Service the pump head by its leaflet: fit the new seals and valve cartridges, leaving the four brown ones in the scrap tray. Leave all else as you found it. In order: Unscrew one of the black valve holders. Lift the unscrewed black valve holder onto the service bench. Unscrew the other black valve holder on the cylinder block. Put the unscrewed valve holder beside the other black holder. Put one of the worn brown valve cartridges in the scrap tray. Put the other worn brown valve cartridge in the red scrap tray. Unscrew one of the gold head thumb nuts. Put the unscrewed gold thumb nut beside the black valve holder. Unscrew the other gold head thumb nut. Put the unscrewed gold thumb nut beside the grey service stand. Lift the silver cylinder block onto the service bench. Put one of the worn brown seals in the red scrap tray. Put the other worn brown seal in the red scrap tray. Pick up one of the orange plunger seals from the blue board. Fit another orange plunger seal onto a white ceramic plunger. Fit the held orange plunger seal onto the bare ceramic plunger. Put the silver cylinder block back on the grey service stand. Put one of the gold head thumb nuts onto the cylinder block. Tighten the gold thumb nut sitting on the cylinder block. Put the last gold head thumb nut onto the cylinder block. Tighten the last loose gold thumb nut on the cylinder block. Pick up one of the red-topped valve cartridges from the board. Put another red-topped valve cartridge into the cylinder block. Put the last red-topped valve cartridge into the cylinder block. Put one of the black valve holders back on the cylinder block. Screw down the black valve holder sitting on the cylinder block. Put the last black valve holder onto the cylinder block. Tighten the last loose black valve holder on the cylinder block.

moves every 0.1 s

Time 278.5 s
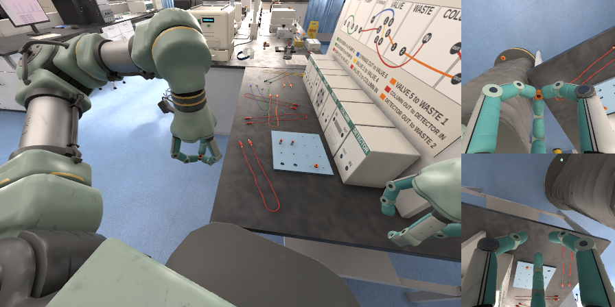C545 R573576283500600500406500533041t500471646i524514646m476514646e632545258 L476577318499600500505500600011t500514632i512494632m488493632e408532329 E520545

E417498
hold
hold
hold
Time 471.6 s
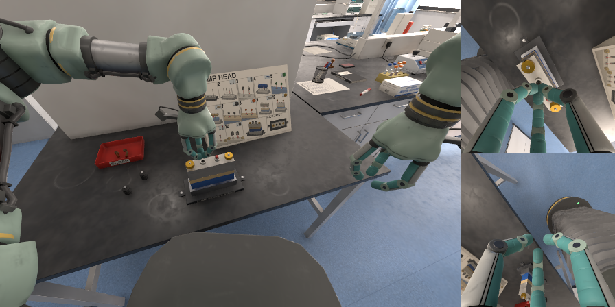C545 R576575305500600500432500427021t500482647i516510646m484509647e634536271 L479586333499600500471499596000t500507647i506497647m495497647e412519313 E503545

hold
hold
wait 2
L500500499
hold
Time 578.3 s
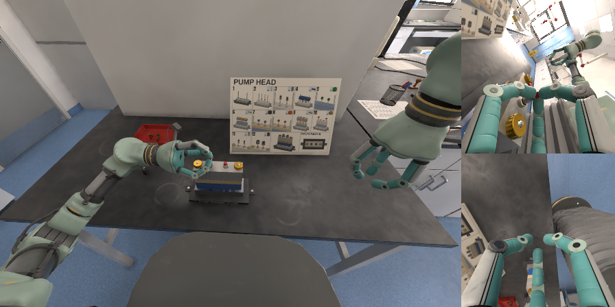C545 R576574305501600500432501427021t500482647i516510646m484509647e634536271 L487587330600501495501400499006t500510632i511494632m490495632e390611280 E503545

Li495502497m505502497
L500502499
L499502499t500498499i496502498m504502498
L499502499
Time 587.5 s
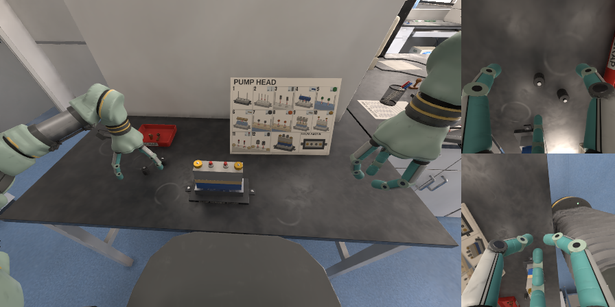C545 R576574305501600500432501427021t500482647i516510646m484509647e634536271 L419614349500600500468500595140t500578647i568461648m433461648e376565293 E503545

hold
Lt500501500
Lt500497501i498501500m502501500
L500494499500495500500t500485500i490505500m510506500
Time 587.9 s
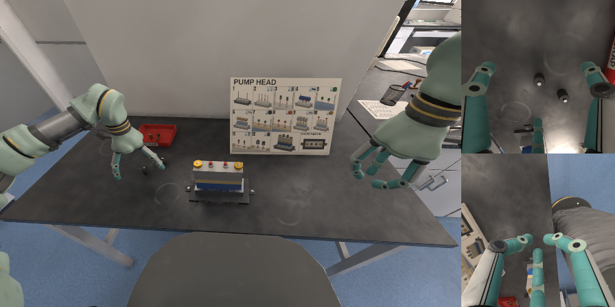C545 R576574305501600500432501427021t500482647i516510646m484509647e634536271 L419614349500600500468500595142t500582647i571460647m430460647e376565293 E503545

L500488499500489500500t500487500i489506500m511506500
L501490499500471500500t500490500i490506500m510506500
L501497499500452500500t500494500i491506500m509505500
L501505499500437500500i490506500m510506500
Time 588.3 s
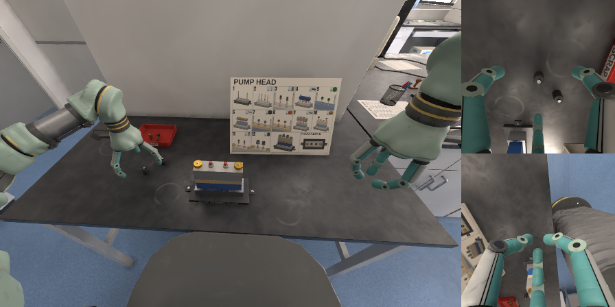C545 R576574305501600500432501427021t500482647i516510646m484509647e634536271 L419612349500600500451500587120t500568647i559466647m442466647e377565294 E503545

L500508499500430500500t500495500i490505500m510506500
L500510499500431500500t500494500i490505500m510506500e503512501
L500510499500436500500t500493500i490506500m510506500e503509501
L500508499500453500500t500492500i490506500m510506500
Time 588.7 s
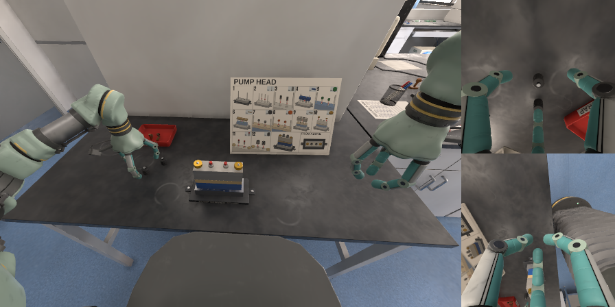C545 R576574305501600500432501427021t500482647i516510646m484509647e634536271 L419615349500600500403500523094t500560647i546473647m455474647e377569294 E503545

L500504499500472500500t500492500i490506500m510506500
Lt500491500i490506500m510506500
Lt500491500i490506500m511506500
Lt500491500i489506500m511506500
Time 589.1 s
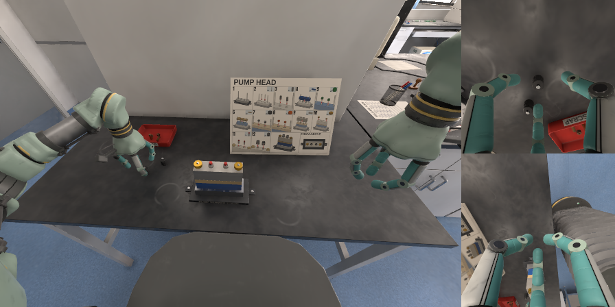C545 R576574305501600500432501427021t500482647i516510646m484509647e634536271 L419616349500600500400500498069t500549647i534480647m466481647e378571294 E503545

Lt500488500i490505500m505503500
Lt500488500i495503500m505503500
Lt500487500i497502500m503502500
Lt500496498i494504498m506503498
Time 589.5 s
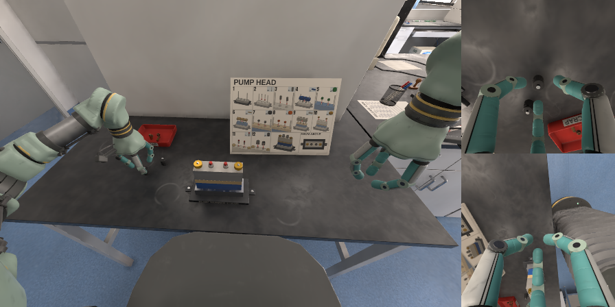C545 R576574305501600500432501427021t500482647i516510646m484509647e634536271 L419616349500600500400500498048t500535647i526485647m473485647e378571294 E503545

Lt500485495i480512491m521512491
L500499499t500496500i499500500m501500500
L501501500t500489497i491505496m510506496
L502504500t500503502i511494504m490494504
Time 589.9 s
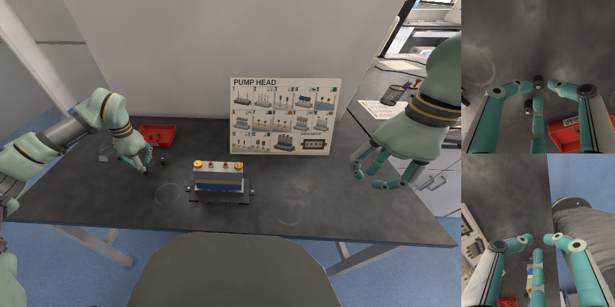C545 R576574305501600500432501427021t500482647i516510646m484509647e634536271 L419616349500600500400500499027t500526645i516491644m484490644e378571294 E503545

L502507501
L501509500i509495503m491495503
L500510500t500502501
L499510499
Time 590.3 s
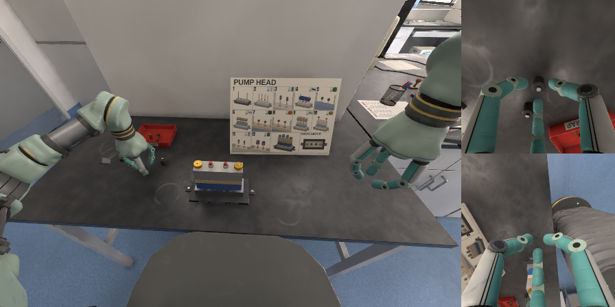C545 R576574305501600500432501427021t500482647i516510646m484509647e634536271 L419620350500600499400500499040t500529646i524486646m476486646e378573294 E503545

L499509499
L499508499
hold
hold
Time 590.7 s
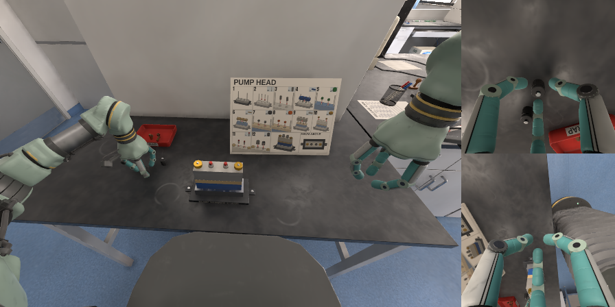C545 R576574305501600500432501427021t500482647i516510646m484509647e634536271 L419623350500600499400500499041t500529646i525486646m475486646e378574293 E503545

hold
hold
Lt500495500i496502500m504502500
hold
Lt500495500m504502500
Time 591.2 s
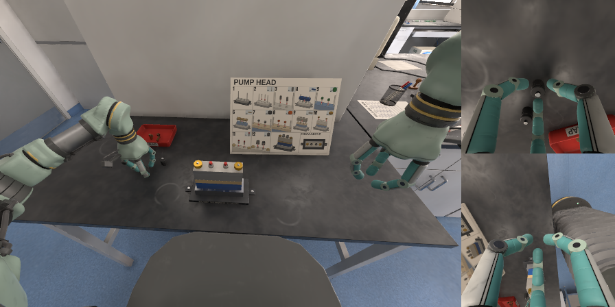C545 R576574305501600500432501427021t500482647i516510646m484509647e634536271 L419623350500600500400500499036t500525647i523487646m478487646e378574293 E503545

Lt500495500i496502500m504502500
Lt500495500i496502500m504502500
Lt500495500i496502500m504502500
Lt500495500i496502500m504502500
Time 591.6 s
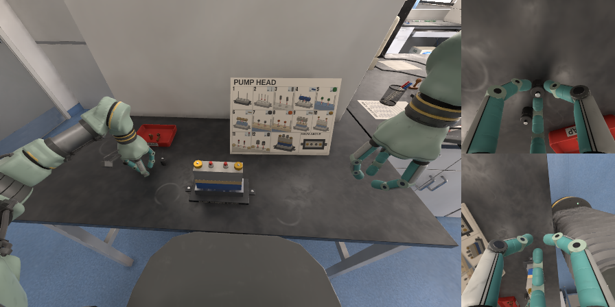C545 R576574305501600500432501427021t500482647i516510646m484509647e634536271 L419623350500600500400500499024t500519646i518489646m482490646e378574293 E503545

Lt500495500i496502500m504503500
Lt500495500i496502500m504503500
Lt500499499i498501499m502501499
Lt500496498i494504497m506504497
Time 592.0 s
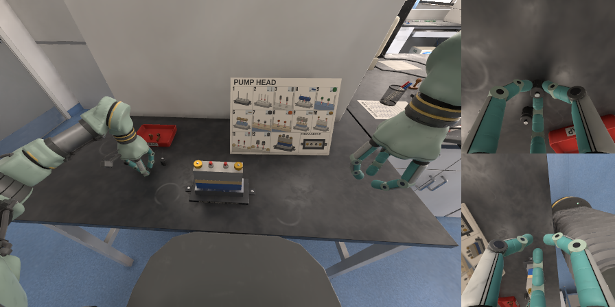C545 R576574305501600500432501427021t500482647i516510646m484509647e634536271 L419623350500600500400500499021t500517647i517490647m484490647e378574293 E503545

Lt500493496i490506494m510506494
Lt500491496i489507494m511506494
Li490506495
hold
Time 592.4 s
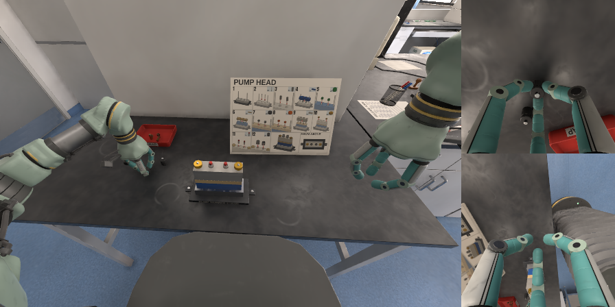C545 R576574305501600500432501427021t500482647i516510646m484509647e634536271 L419623350500600500400500499018t500516646i516491646m485491646e378574293 E503545

hold
L501490499
L501480498500499500500
L502464498500496500500
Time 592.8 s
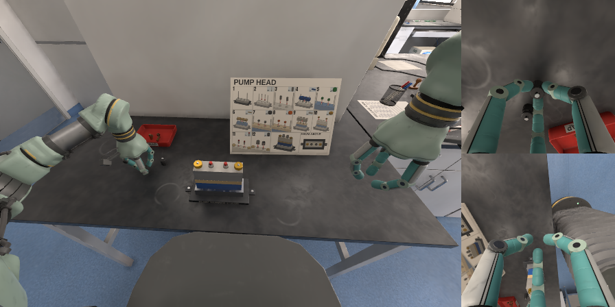C545 R576574305501600500432501427021t500482647i516510646m484509647e634536271 L419620350500600500400500498018t500516646i516491646m485491646e378573293 E503545

L506453497500492500500e501471509
L524448493500489500500e507468515
L544449488500486500500e515467522
L562453483500486500500e524467529
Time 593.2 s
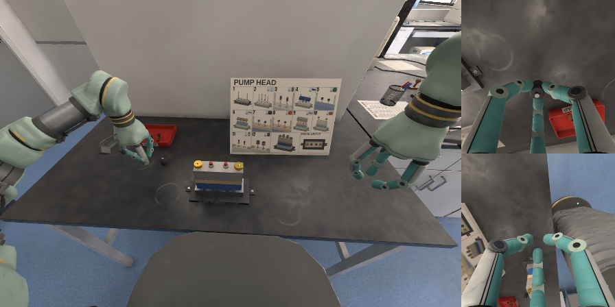C545 R576574305501600500432501427021t500482647i516510646m484509647e634536271 L428604348500600500401500486018t500516646i516491646m485491646e380564297 E503545

Re499500501 L571457481500485500500e532468533
L574460480500485500500e539471536
L575461479499485500500e545472536
L575461477499485499500e552471536
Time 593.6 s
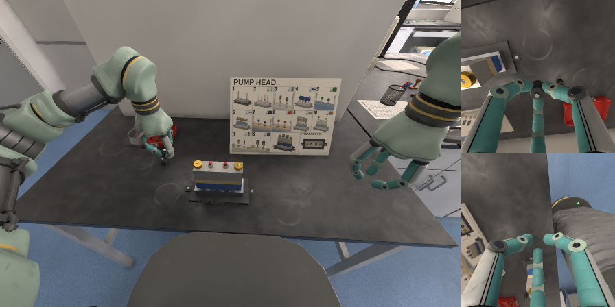C545 R576574305501600500432501427021t500482647i516510646m484509647e634536271 L451591342500600500405500469018t500516646i516492646m485491646e390554308 E503545

L575462477500485499500
L574462477500485499500i489504495m510505495
L573463478500485500500
L574463479500485500500
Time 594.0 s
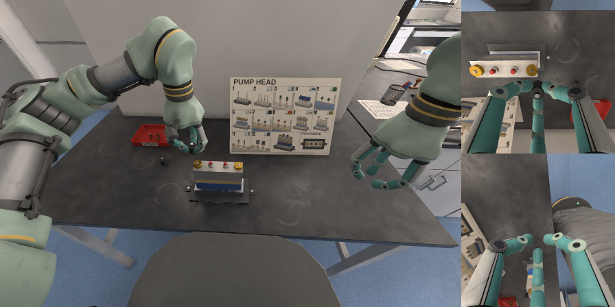C545 R576574305501600500432501427021t500482647i516510646m484509647e634535271 L475579335500600500411500454018t500516646i516491646m485491646e409546319 E503545

L572467480500485500500
L560487483500485499500
L544510487500486499500
L525526493500488499500
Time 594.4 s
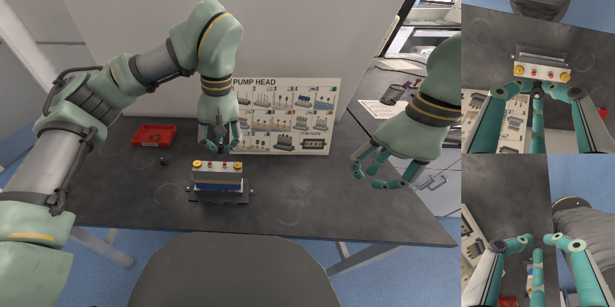C545 R576574305500600500432500427021t500482647i516510646m484509647e633535271 L494576330500600500420500440018t500515646i516491646m484491646e428542325 E503545

L511529496500492499500
L503521498
hold
hold
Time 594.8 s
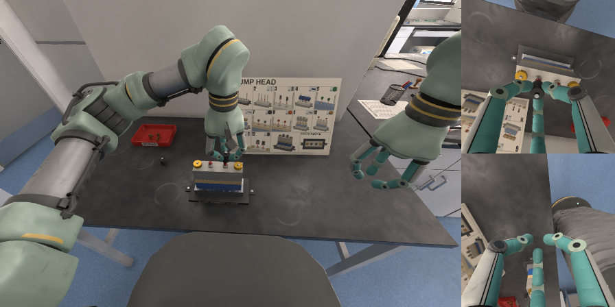C545 R576574305500600500432500427021t500482647i516510646m484509647e634535271 L496583329500600500423500436018t500515646i516491646m484491646e431549326 E503545

hold
L499499499
hold
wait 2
L497499499
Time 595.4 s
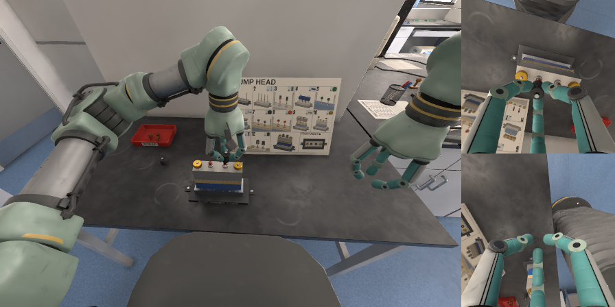C545 R576574305500600500432500427021t500482647i516510646m484509647e634535271 L496583330500600500423500436018t500515646i516491646m484491646e431549326 E503545

hold
hold
hold
Li489503496m511504495
